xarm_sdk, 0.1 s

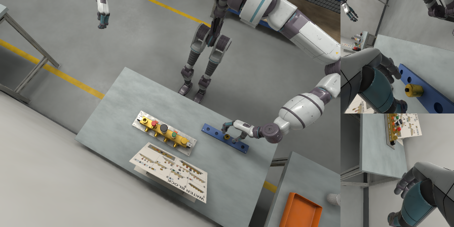R 417 -596 267, 40 -29 -87, 58 82 -1, 48, tips 22 24 153, 30 92 155, 6 92 154. L 534 461 105, 48 -12 -87, 26 97 1, 54, tips 21 -21 153, 34 -96 155, 9 -96 154. Camera 925 260 1219, -26 -15 -95, -56 83 2
right.set_servo_cartesian([417.3, -595.6, 267.4, -179.5, 29.8, 145.1])
right.set_gripper_position(341)
right.move_thumb(21.5, 24.0, 153.2)
right.move_index(29.7, 92.2, 154.8)
right.move_middle(6.0, 92.1, 154.4)
left.set_servo_cartesian([534.1, 460.8, 105.3, 179.6, 29.5, 164.7])
left.set_gripper_position(387)
left.move_thumb(21.3, -21.0, 153.4)
left.move_index(34.0, -95.5, 154.5)
left.move_middle(9.0, -95.6, 154.0)

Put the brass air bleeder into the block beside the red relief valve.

right.set_servo_cartesian([417.3, -595.7, 267.3, -179.5, 29.8, 145.1])
right.move_thumb(21.6, 23.7, 153.3)
right.move_index(29.7, 92.0, 154.9)
left.set_servo_cartesian([534.4, 460.2, 101.2, 179.5, 25.8, 164.7])
left.set_gripper_position(338)
left.move_thumb(21.3, -25.5, 153.4)
left.move_index(34.0, -91.5, 154.5)
left.move_middle(9.0, -92.1, 155.0)
